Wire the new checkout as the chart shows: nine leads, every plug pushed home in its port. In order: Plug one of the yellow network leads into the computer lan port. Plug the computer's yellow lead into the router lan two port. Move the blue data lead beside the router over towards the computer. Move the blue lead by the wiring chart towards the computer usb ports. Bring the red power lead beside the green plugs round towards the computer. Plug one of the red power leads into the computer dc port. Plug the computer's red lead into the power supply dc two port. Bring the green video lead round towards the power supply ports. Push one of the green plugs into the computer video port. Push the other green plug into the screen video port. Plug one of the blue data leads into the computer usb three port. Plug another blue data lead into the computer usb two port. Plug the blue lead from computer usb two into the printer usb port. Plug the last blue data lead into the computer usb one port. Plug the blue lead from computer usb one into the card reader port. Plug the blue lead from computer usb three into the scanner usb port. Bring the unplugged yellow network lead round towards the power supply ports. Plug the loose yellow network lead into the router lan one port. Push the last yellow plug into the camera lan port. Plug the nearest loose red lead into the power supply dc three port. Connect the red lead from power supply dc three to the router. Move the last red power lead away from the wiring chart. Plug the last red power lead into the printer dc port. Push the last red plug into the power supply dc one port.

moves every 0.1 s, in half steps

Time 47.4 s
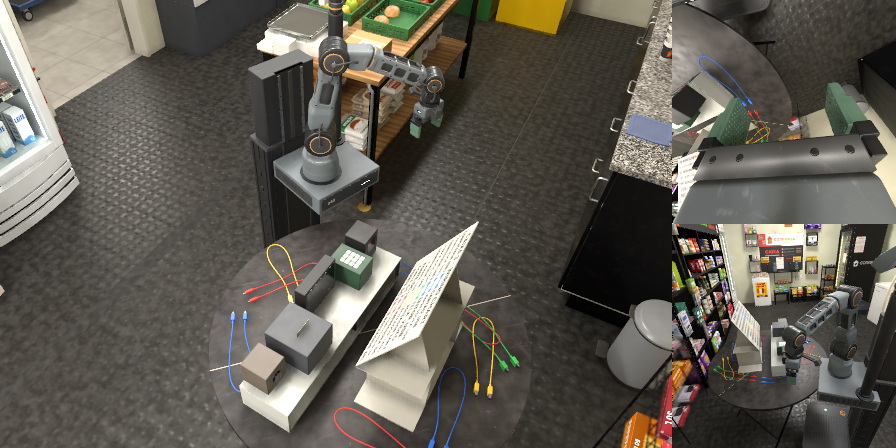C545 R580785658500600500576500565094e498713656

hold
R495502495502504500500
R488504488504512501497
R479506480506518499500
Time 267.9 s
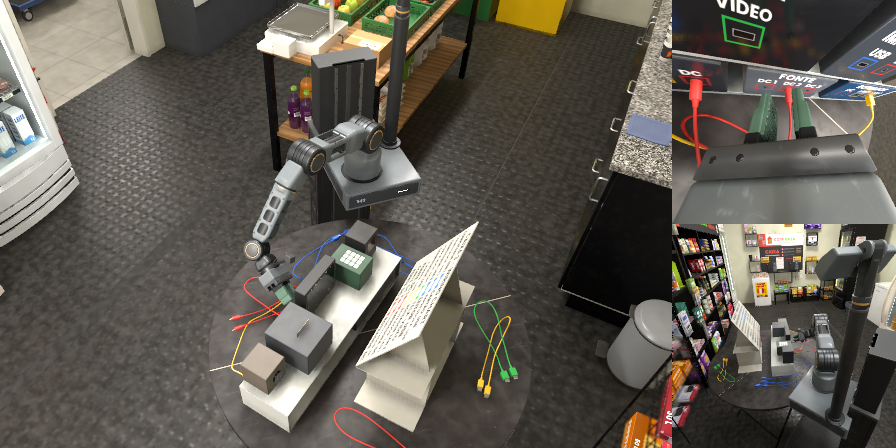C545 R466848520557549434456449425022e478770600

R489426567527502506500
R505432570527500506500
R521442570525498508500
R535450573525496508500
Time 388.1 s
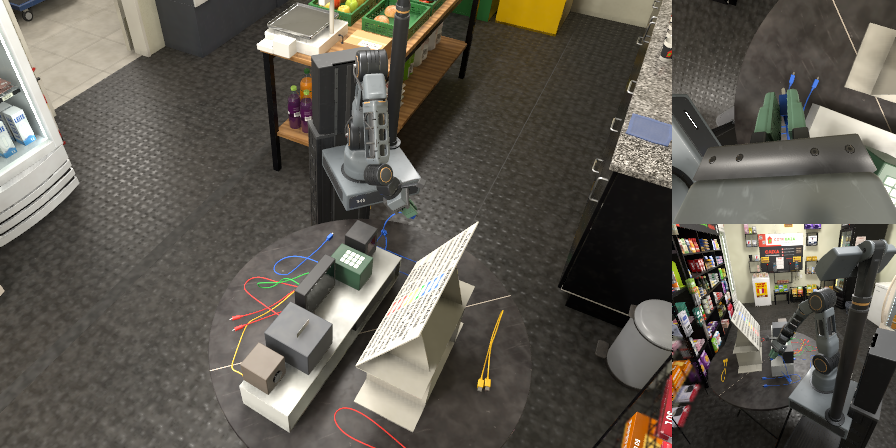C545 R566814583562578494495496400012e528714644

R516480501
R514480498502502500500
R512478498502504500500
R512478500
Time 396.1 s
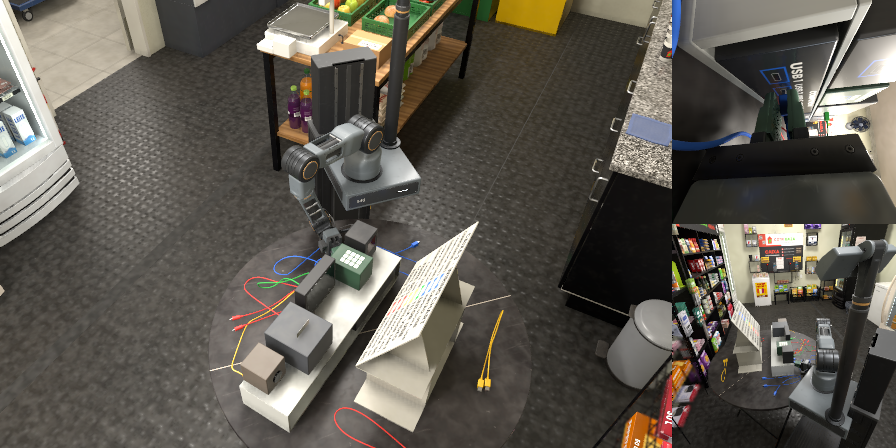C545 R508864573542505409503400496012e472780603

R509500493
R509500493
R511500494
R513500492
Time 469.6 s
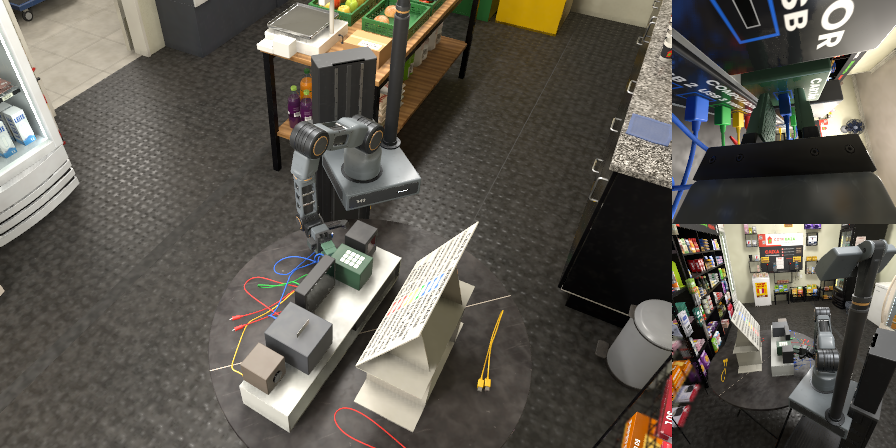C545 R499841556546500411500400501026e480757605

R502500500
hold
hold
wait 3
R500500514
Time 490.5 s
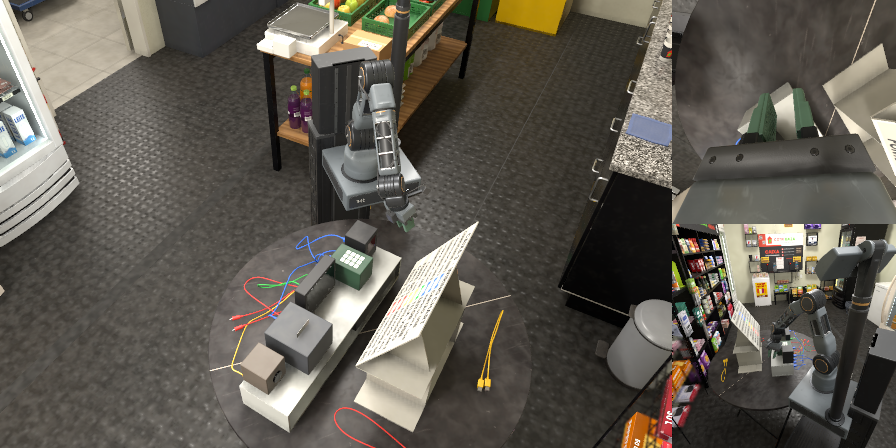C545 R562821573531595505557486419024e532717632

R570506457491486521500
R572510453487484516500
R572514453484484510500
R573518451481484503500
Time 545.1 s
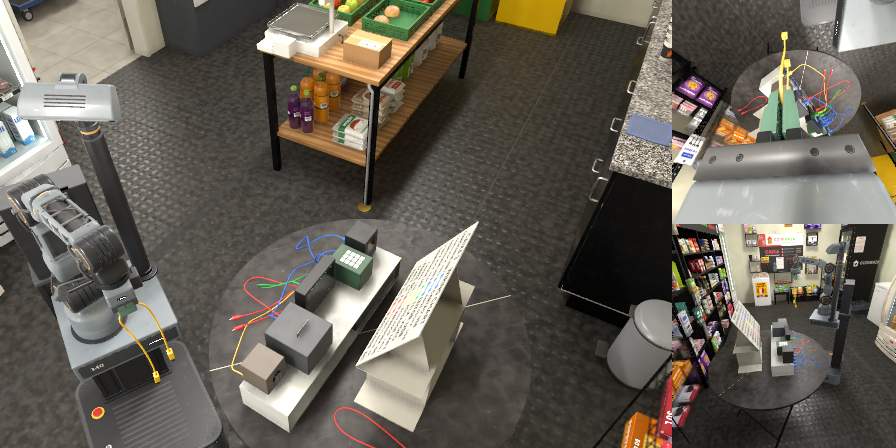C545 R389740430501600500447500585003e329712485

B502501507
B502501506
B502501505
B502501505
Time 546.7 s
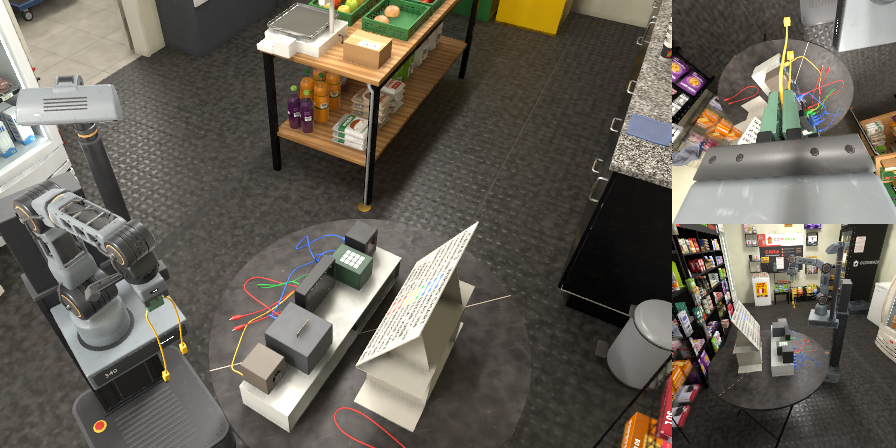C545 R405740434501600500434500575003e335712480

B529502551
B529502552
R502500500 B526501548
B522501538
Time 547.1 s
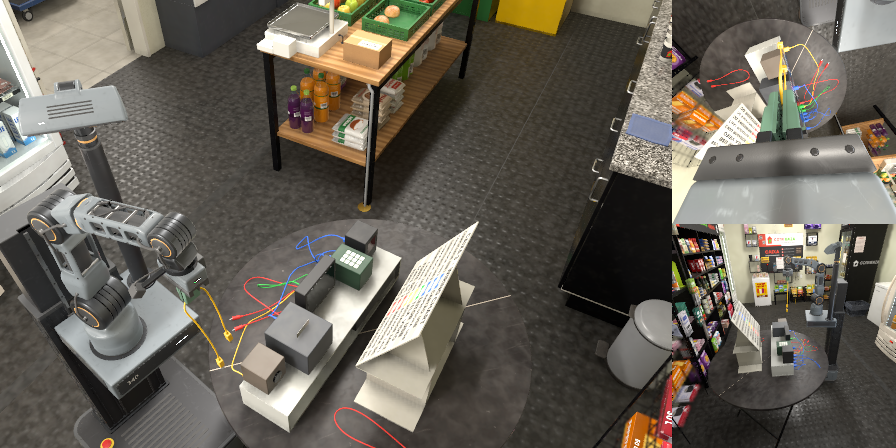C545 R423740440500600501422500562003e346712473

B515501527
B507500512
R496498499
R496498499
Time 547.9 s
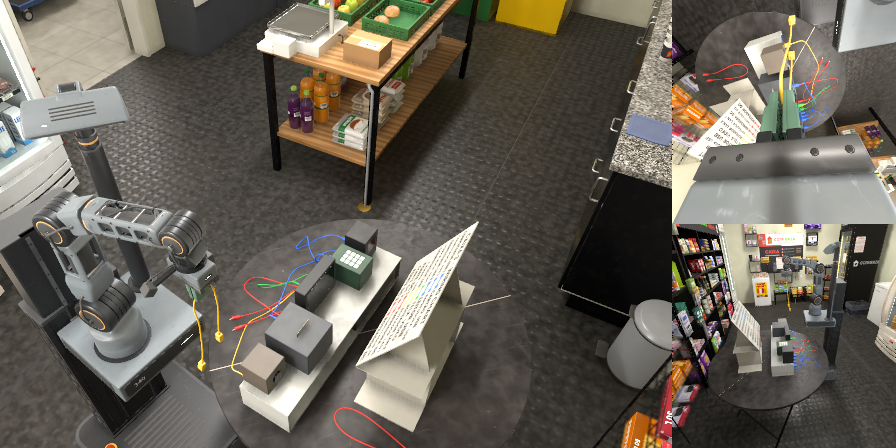C545 R426740441500600501420500560003e350712470

hold
hold
hold
hold
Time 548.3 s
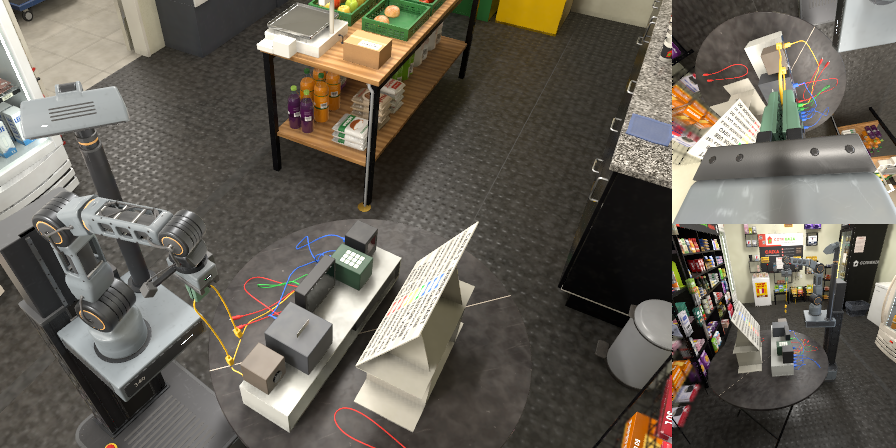C545 R426740441500600501420500560003e350712470

hold
hold
hold
hold
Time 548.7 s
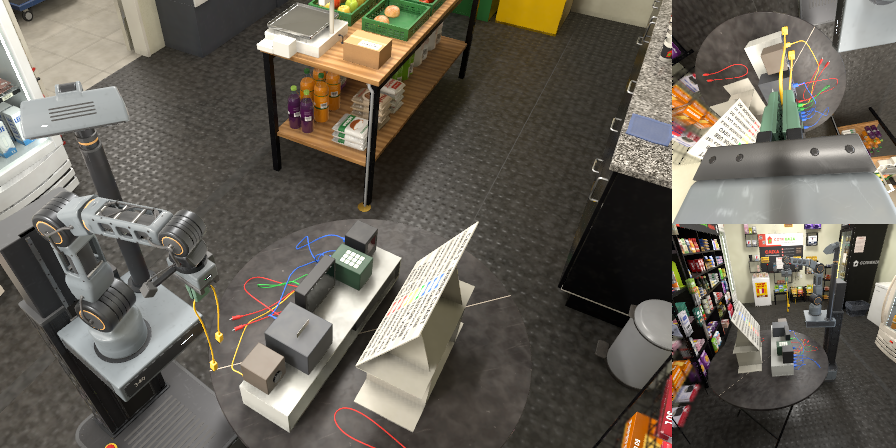C545 R426740441500600501420500560003e350712470

hold
hold
hold
hold
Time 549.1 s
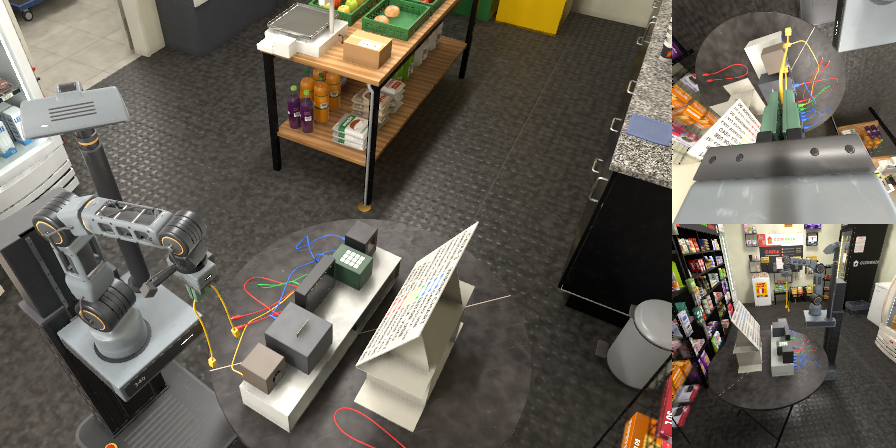C545 R426740441500600501420500560003e350712470

hold
hold
hold
hold
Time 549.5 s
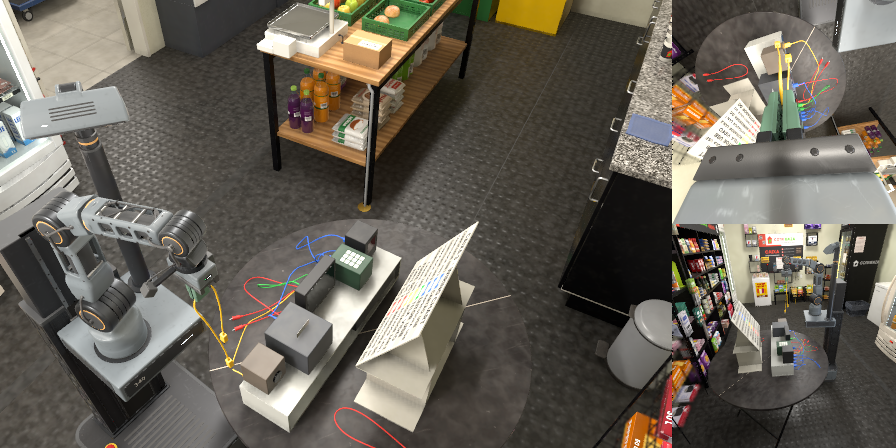C545 R426740441500600501420500560003e350712470

hold
hold
hold
hold
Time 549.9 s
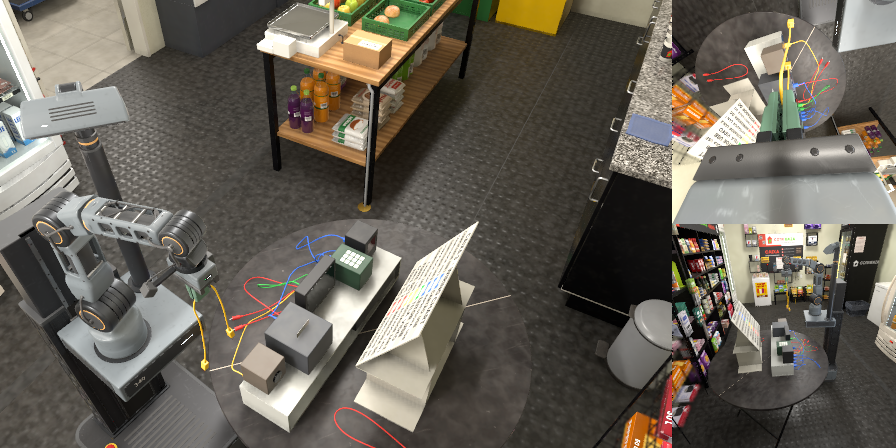C545 R426740441500600501420500560003e350712470

hold
hold
hold
hold
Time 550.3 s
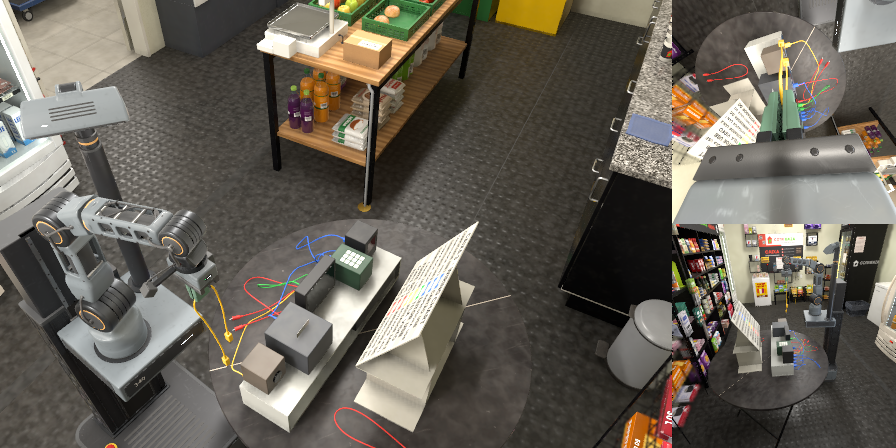C545 R426740441500600501420500560003e350712470

hold
hold
hold
hold
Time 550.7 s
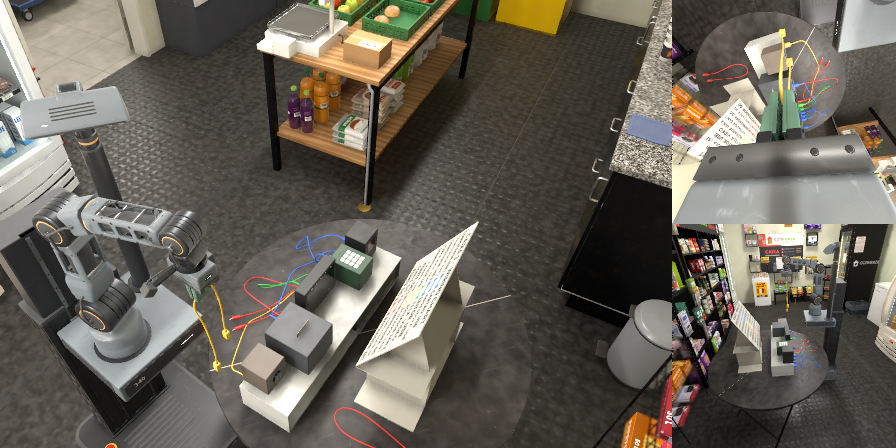C545 R426740441500600501420500560003e350712470

hold
hold
hold
hold
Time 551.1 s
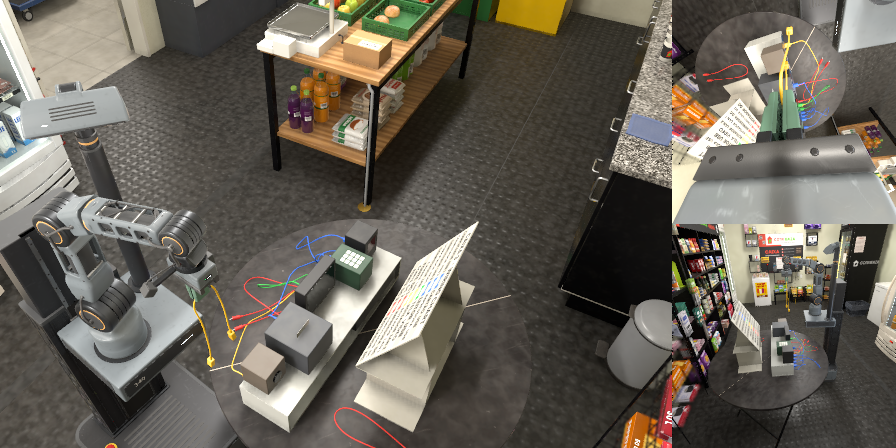C545 R426740441500600501420500560003e350712470

hold
hold
hold
hold
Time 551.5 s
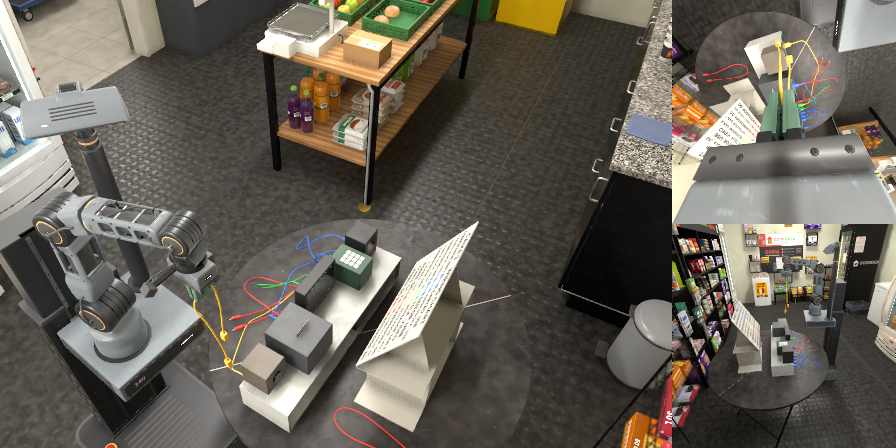C545 R426740441500600501420500560003e350712470

hold
hold
hold
hold
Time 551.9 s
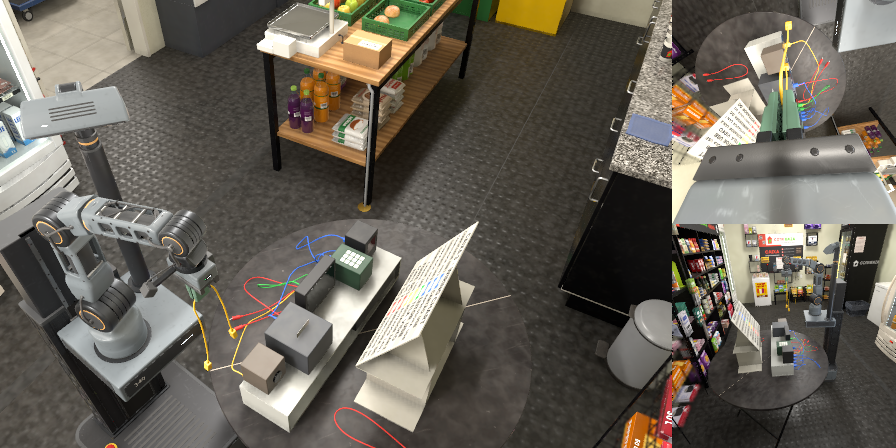C545 R426740441500600501420500560003e350712470

hold
hold
hold
hold
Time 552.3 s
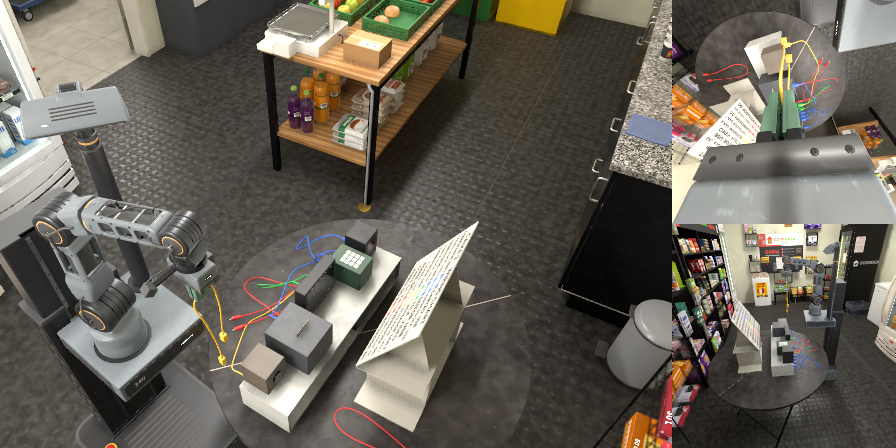C545 R426740441500600501420500560003e350712470

hold
hold
hold
hold
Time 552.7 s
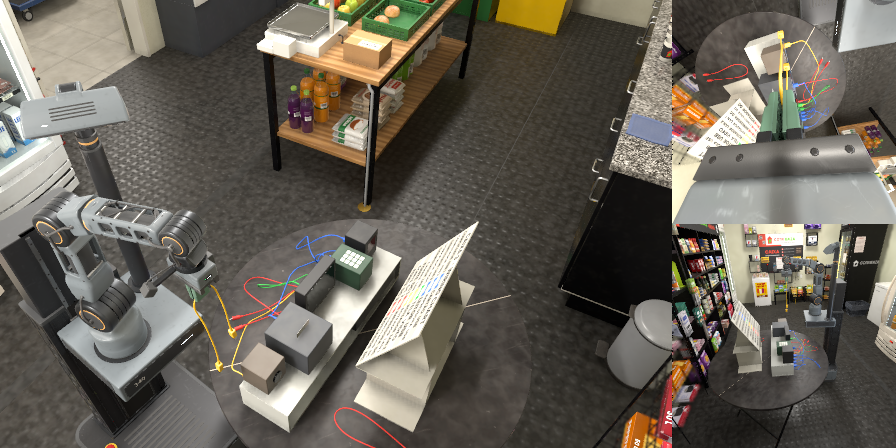C545 R426740441500600501420500560003e350712470

hold
hold
hold
hold
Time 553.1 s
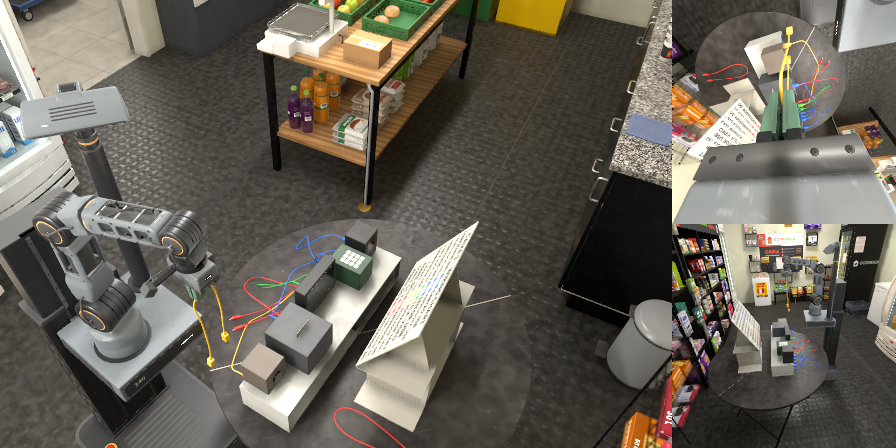C545 R426740441500600501420500560003e350712470

hold
hold
hold
hold
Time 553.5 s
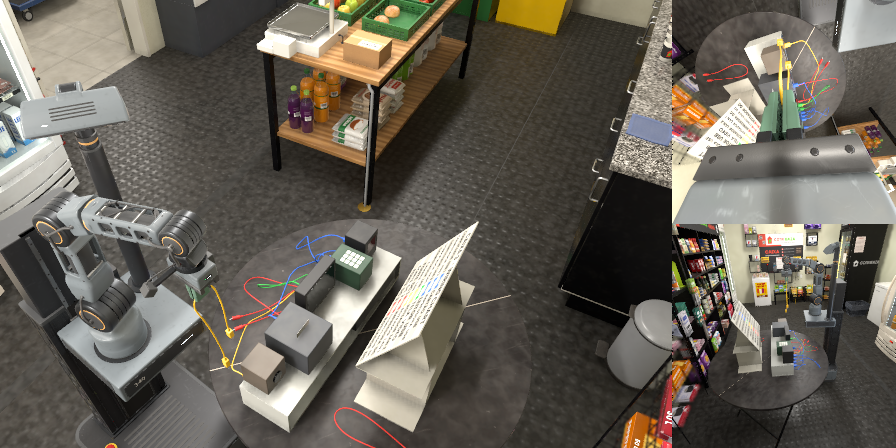C545 R426740441500600501420500560003e350712470

hold
hold
hold
hold
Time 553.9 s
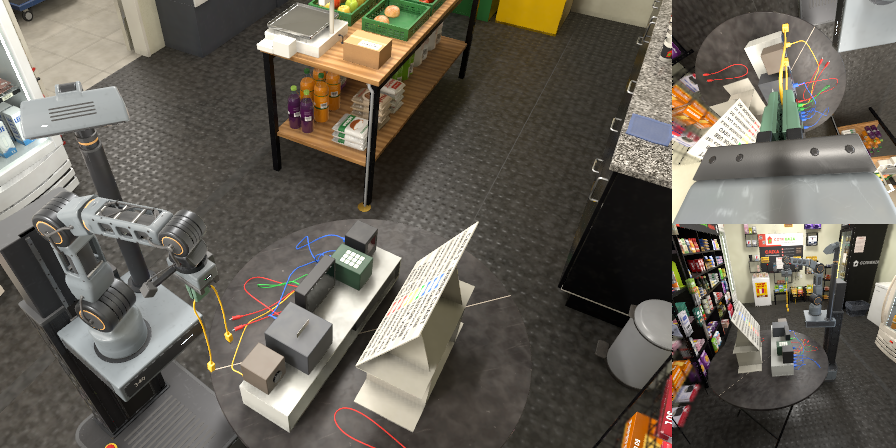C545 R426740441500600501420500560003e350712470

hold
hold
hold
hold
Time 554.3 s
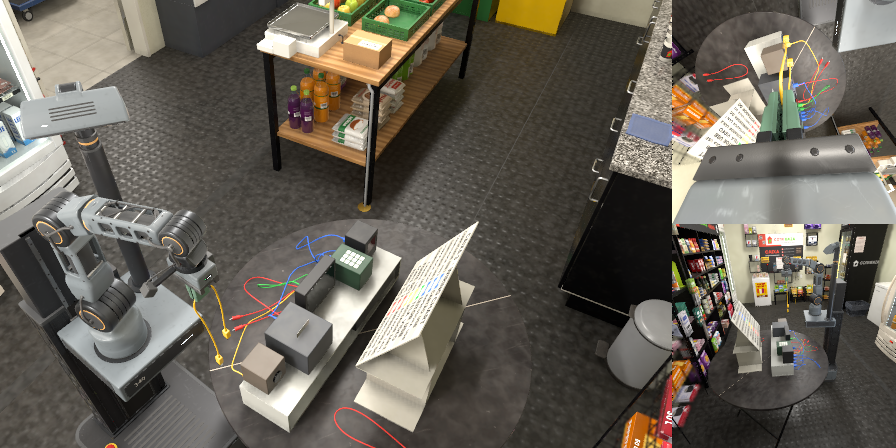C545 R426740441500600501420500560003e350712470

hold
hold
hold
hold
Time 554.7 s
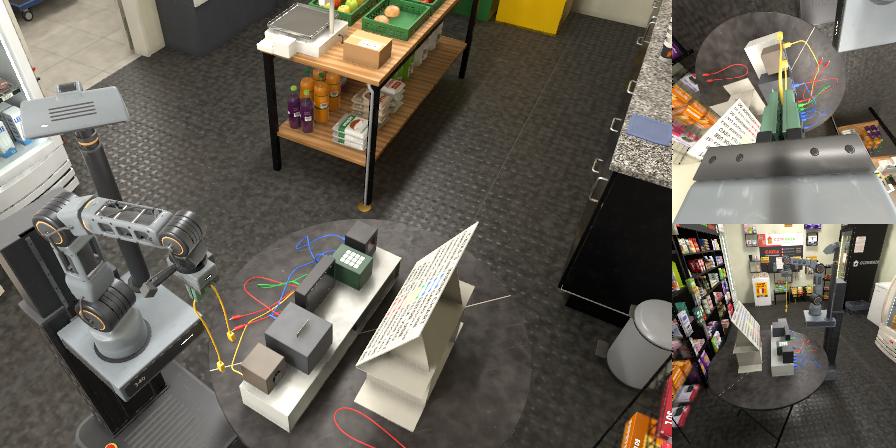C545 R426740441500600501420500560003e350712470

hold
hold
hold
hold
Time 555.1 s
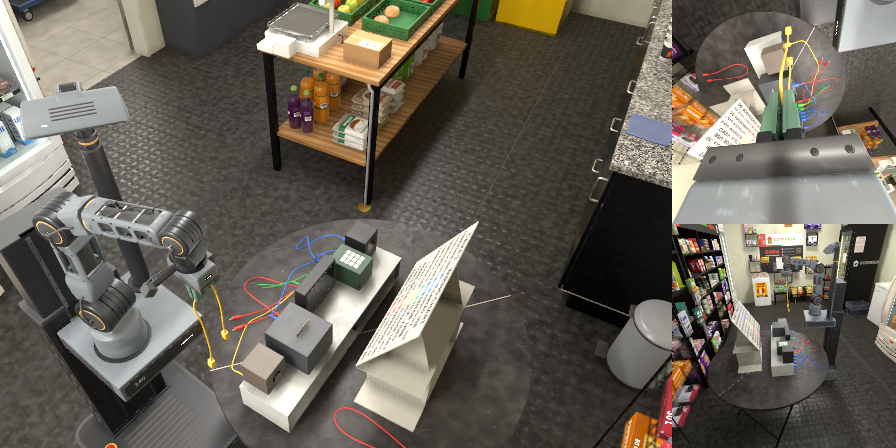C545 R426740441500600501420500560003e350712470

hold
hold
hold
hold
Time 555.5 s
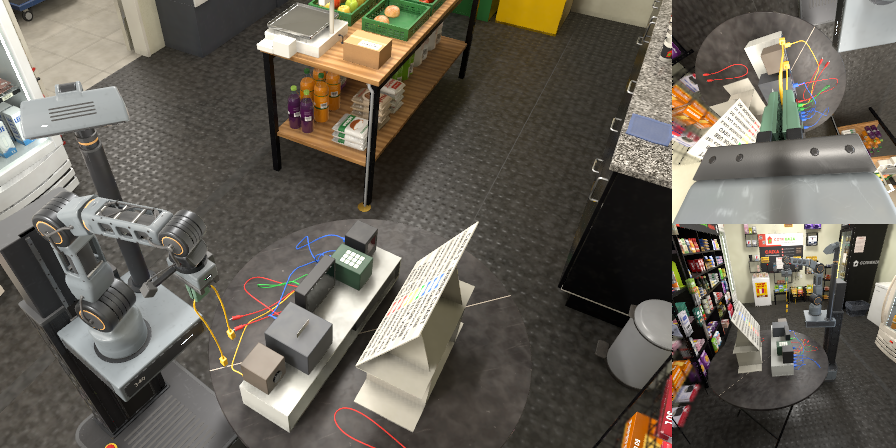C545 R426740441500600501420500560003e350712470

hold
hold
R500500502
R499500504
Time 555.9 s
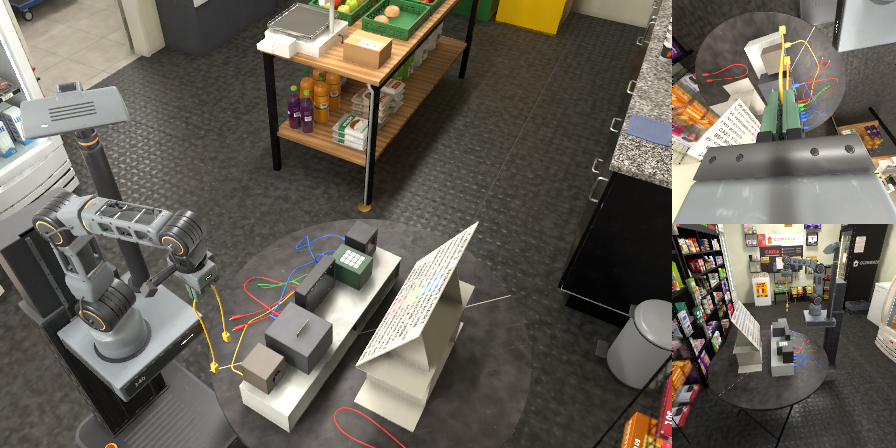C545 R426740441500600501420500560003e350712471

R499500506500498500500
R499500508
R498500512500496500500
R497502516500496500500
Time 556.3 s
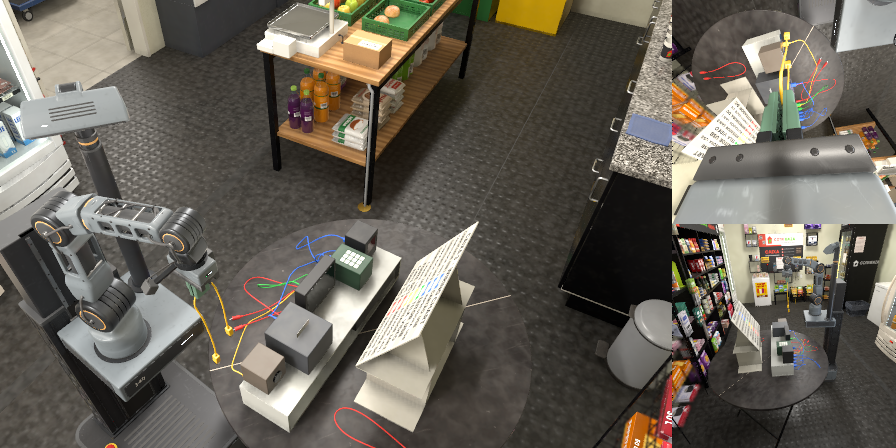C545 R426741443500600500418500558003e349712471

R498502522500494500500
R497502528500492500500
R496502536500492500500
R497502544500490500500
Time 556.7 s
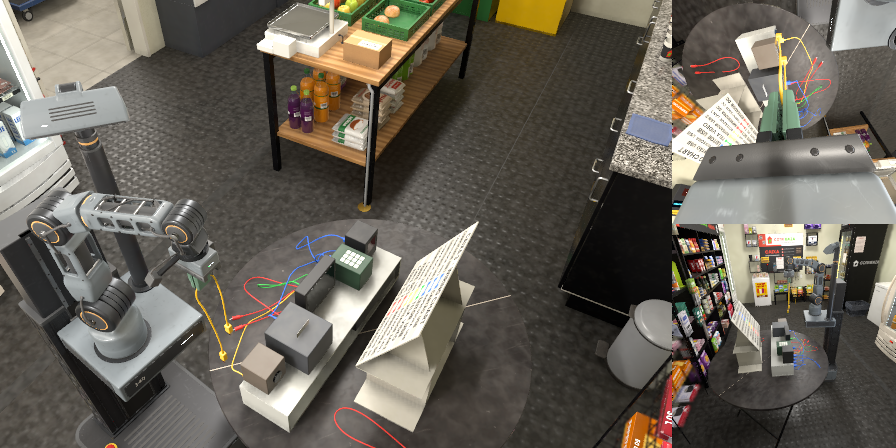C545 R425741450500600500415500553003e346712471

R498502550502488500500
R497502556502486500500
R496504560500484500500
R496508564500484500500
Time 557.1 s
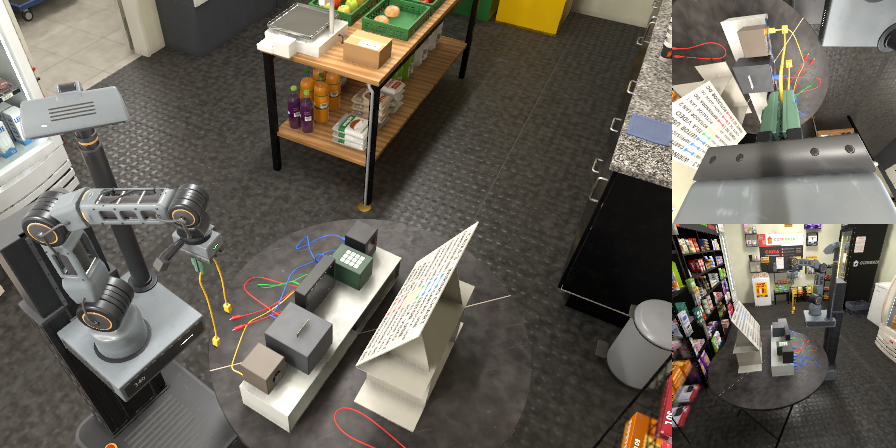C545 R425742463500600500410500543003e343713471

R497510568502484500500
R499508571502484498500
R500508573502484500500
R502508575502482500500
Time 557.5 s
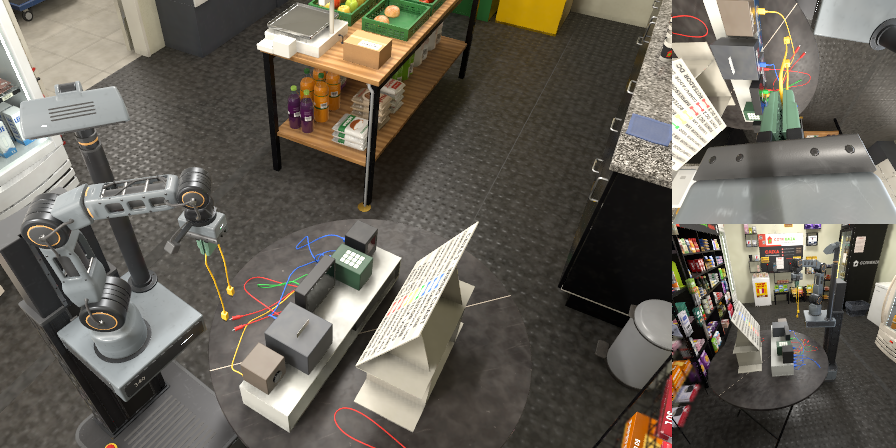C545 R425744479500600500405500531003e342713469

R506510574500482498500
R506512574500482498500
R509514572502484500500
R513516571502484500500
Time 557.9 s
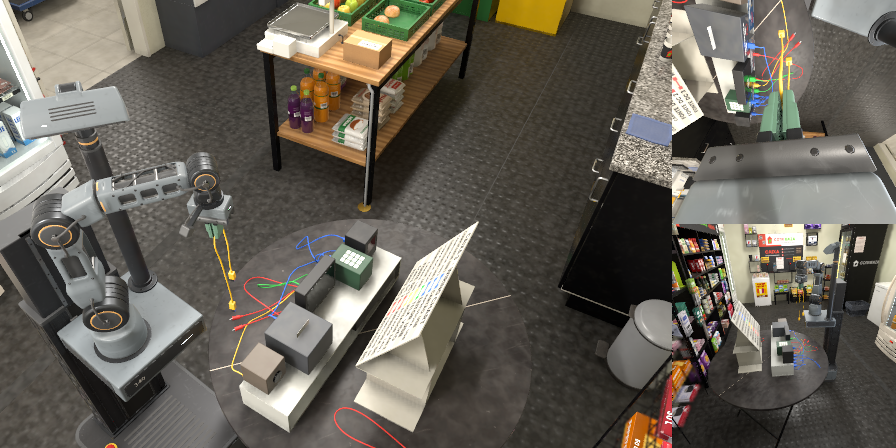C545 R427747496501600500402501519003e346712469

R515518569502484498500
R515518569502484498500
R519520570504486499500
R524524567504486499500
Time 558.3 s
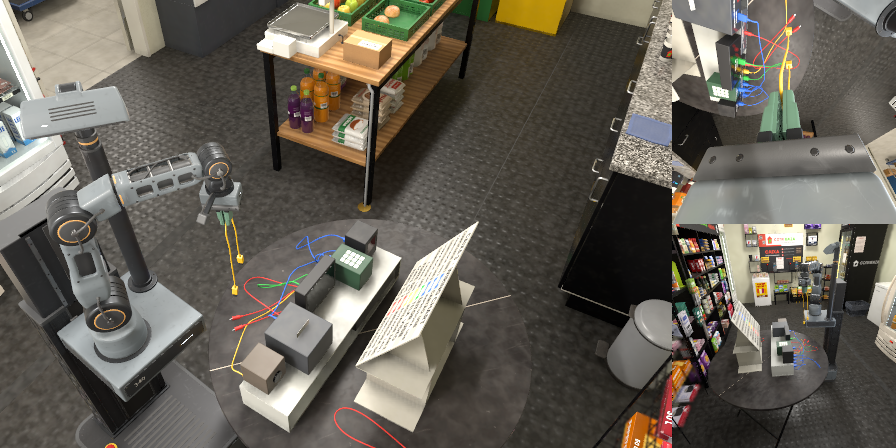C545 R431752511502600502400501507003e354712471

R528524565503486496500
R528522565503486496500
R528524565503486496500
R530528564503486496500
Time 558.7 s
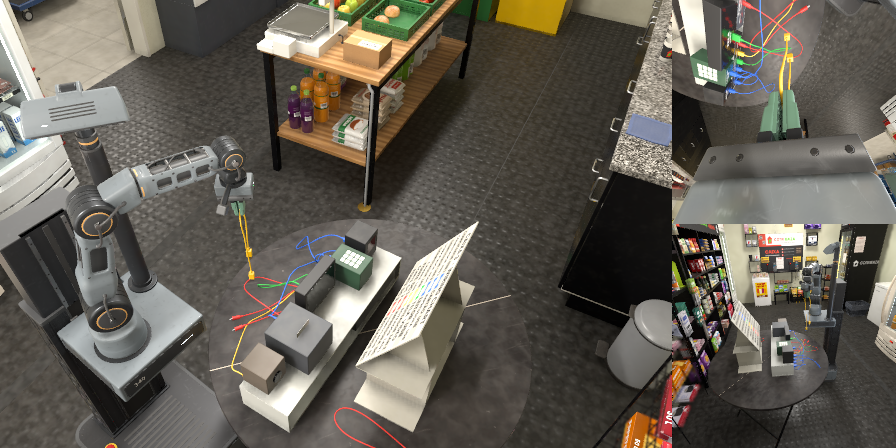C545 R437757526504600503400504496003e363713478

R532528564502486498500
R534526564502488498500
R532528564503488496500
R528530563503488496500
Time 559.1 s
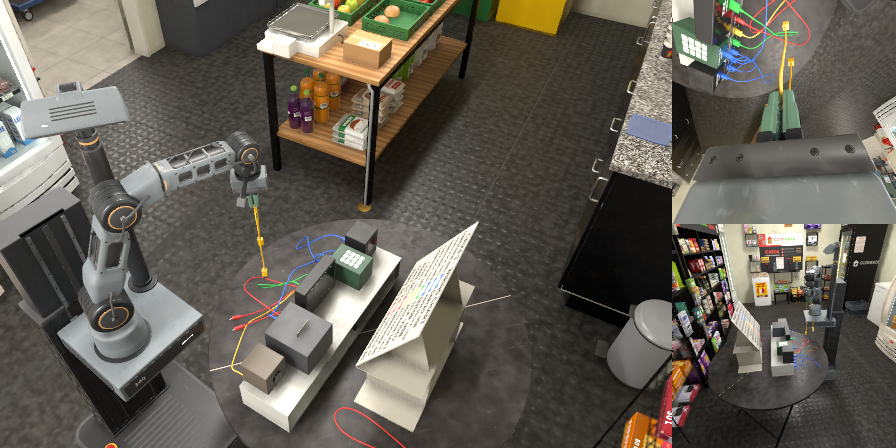C545 R444763540505600505401506486003e373717486

R527532561505488497500
R527534559505490497500
R527536559503490496500
R525538559503490496500
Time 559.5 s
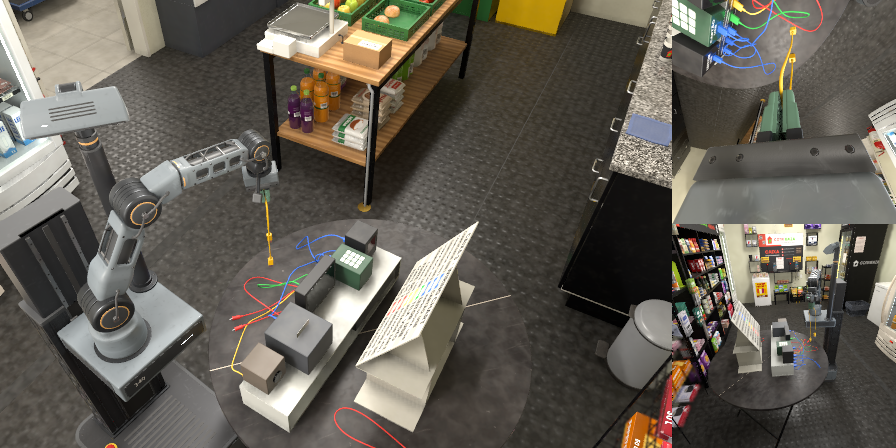C545 R450771554506600507403508478003e381722495

R528540555503490496500
R528540551503492496500
R527542549505492497500
R525542547505492497500
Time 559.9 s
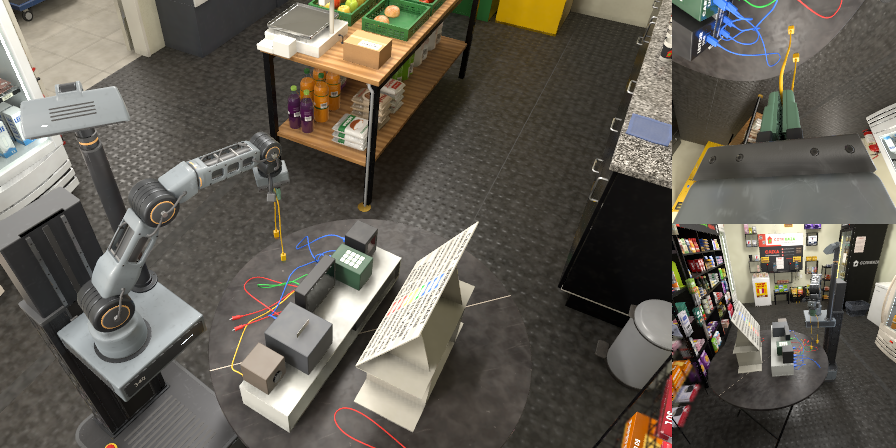C545 R456780565508599510405511472003e388730503

R526540543503494496500
R524536540503496496500
R521532534503496496500
R518528529502496498500
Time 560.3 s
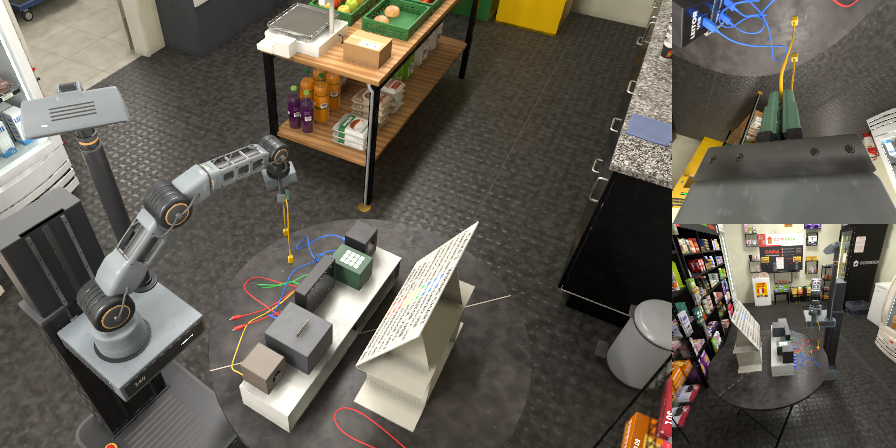C545 R462788573510599511406513468003e394738509

R516522525502496498500
R513518520
R510514516502498498500
R508512511
